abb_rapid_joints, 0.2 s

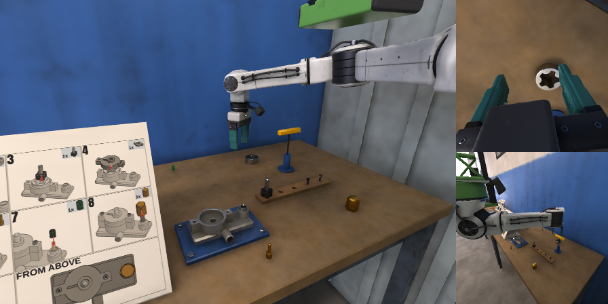R joints 22 88 -98 74 90 -82 12, 967 95 82, 0 0 -100, 64 -76 0, 72. Torso joints 411. Base. Camera 218 384 364, 88 -29 -37, -31 -95 -2
MoveAbsJ [21.7,88.0,-98.1,74.1,90.5,-81.6,12.3], vmax, fine, tool0;
g_MoveTo 72.0;
Set_torso [411.2];
Set_base [0.0,0.0,0.0];

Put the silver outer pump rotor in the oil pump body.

MoveAbsJ [23.0,87.8,-97.7,75.2,90.0,-81.9,3.2], vmax, fine, tool0;
